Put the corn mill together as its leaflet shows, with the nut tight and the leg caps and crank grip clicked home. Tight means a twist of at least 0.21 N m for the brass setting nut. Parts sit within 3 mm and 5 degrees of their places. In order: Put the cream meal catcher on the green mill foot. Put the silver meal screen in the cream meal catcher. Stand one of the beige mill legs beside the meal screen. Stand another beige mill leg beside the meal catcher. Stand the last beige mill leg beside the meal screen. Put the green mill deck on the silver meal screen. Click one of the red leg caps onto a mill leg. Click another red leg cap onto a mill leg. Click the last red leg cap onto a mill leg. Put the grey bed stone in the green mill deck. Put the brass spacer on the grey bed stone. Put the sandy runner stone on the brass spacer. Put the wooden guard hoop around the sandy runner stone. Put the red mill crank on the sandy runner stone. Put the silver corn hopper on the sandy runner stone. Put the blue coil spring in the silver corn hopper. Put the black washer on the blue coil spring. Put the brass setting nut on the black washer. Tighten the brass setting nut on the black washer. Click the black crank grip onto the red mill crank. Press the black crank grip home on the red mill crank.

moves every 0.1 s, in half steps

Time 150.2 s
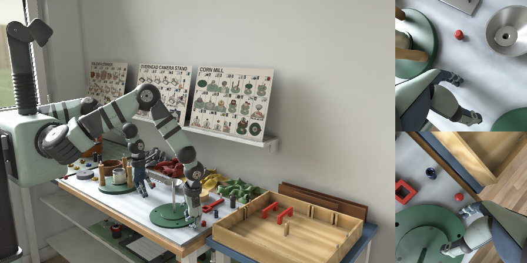C515 R489655531455571555544571445070t512498604i520581605m505580605r492534555e457544523 L446655585545571446545430445070t512502604i519420606m505419605r492466555e381569614

R498502498 L498502498
R498498500 L498498498
hold
hold
hold
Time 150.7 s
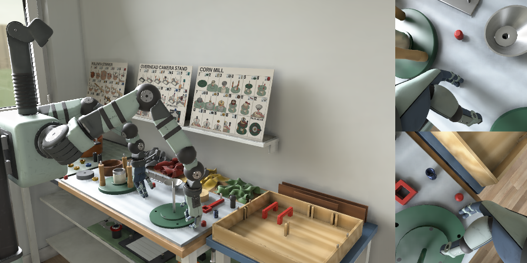C515 R489655531455571555544571445070t512498604i520581605m505580605r492534555e457544522 L446655585545571446545430445070t512502604i520420605m505419605r492466555e381569614

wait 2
R494496501
R491496506
R489496508
R487498510
